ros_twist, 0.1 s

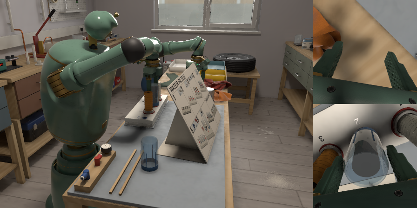R 400 74 138, 0 0 -100, 18 98 0, 67. L 592 306 123, 0 0 -100, -87 -49 0, 68. Base. Camera 707 -1131 539, -22 91 -36, 97 23 0

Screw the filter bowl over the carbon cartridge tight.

right_twist: {linear: {x: 0.009, y: 0.001, z: -0.006}, angular: {x: 0.01, y: 0.00, z: 0.31}}
right_gripper: {position: 0.052}
left_twist: {linear: {x: 0.000, y: 0.000, z: 0.000}, angular: {x: 0.00, y: 0.00, z: 0.00}}
left_gripper: {position: 0.068}
cmd_vel: {linear: {x: 0.000, y: 0.000}, angular: {z: 0.00}}
